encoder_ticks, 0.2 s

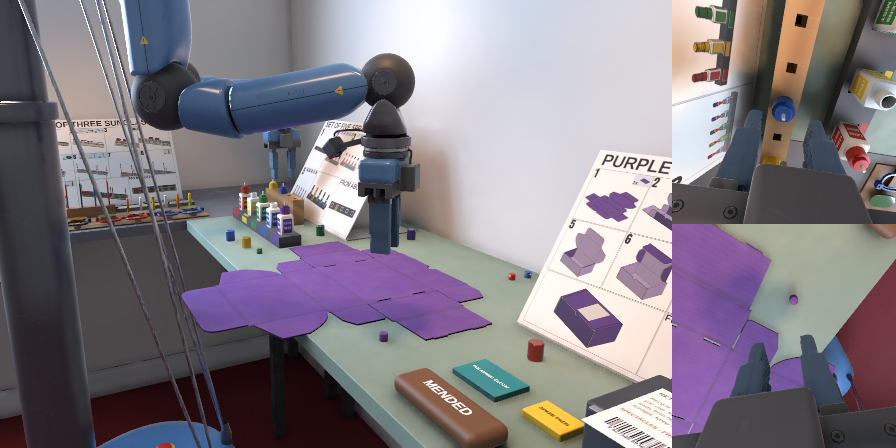R joints 37 -5 105 0 -100 13, 337 -412 147, 0 0 -100, -77 -64 0, 30. L joints 22 16 76 0 -91 -112, 501 383 126, 0 0 -100, -100 1 0, 39. Torso joints 793. Base. Camera -81 -1070 366, 44 86 -24, 89 -46 -1
2472,1988,3244,2048,913,2195,30,2297,2228,2910,2050,1008,769,39,793,0,0,2048

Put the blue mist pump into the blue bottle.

2472,1988,3244,2048,913,2195,30,2296,2230,2880,2049,1036,768,39,793,0,0,2048
